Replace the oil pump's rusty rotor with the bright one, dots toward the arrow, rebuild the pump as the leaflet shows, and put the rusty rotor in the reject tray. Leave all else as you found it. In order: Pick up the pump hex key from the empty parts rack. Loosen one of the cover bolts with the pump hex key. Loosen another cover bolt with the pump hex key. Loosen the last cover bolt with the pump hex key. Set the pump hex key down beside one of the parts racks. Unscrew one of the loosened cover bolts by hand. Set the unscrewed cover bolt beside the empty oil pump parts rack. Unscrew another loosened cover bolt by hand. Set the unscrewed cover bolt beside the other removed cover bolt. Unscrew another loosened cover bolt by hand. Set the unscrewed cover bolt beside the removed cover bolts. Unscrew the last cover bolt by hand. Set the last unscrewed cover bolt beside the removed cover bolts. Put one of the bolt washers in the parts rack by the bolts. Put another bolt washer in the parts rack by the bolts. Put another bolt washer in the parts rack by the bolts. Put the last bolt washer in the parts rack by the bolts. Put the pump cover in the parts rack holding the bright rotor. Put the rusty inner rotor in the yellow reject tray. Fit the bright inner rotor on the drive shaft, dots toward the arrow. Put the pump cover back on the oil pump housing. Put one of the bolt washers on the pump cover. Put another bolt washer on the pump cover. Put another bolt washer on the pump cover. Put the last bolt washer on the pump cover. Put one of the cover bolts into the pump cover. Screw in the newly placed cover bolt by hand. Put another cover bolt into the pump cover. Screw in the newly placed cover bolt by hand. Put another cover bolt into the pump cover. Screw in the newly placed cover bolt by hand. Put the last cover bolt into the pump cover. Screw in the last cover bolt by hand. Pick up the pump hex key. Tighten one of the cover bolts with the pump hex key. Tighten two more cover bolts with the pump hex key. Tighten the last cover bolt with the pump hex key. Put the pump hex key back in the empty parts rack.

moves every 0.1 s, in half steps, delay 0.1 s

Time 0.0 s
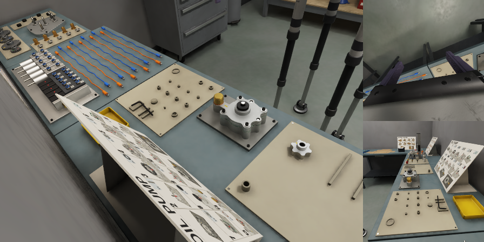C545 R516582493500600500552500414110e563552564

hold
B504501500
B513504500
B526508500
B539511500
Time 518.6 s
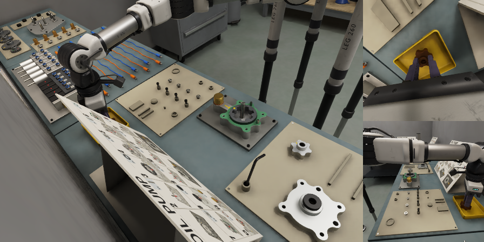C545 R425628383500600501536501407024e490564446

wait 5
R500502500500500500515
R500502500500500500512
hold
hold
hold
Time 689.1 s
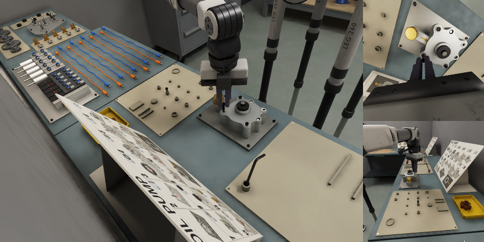C545 R516613375500600500599500488009e490558462

R500504500
R500504500
hold
R500502500
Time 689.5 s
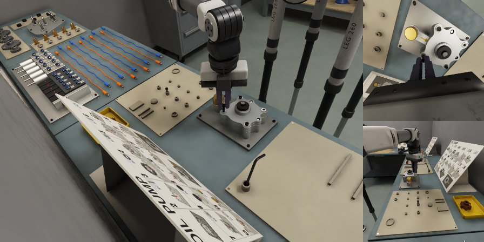C545 R516614375500600500599500488009e490559461

R500504500
R500504500
R500504500
R500504500
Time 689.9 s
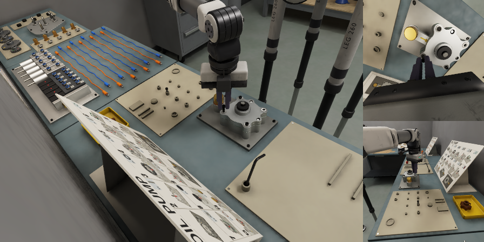C545 R516614375500600500599500488009e490559461

R500504500
R500504500
R500504500
R500506500
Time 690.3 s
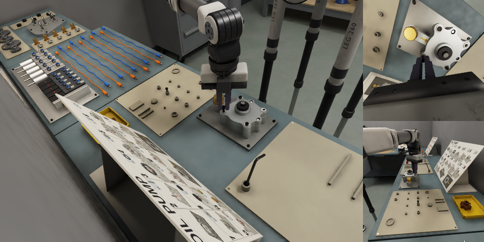C545 R516615375500600500599500488009e490559461

R500506500
R500506500
R500504500
R500504500
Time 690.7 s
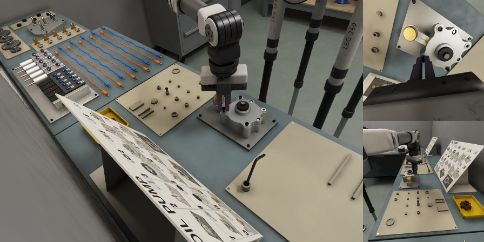C545 R516616375500600500599500488009e490560461

R500504500
R500504500
R500504500
R500506500
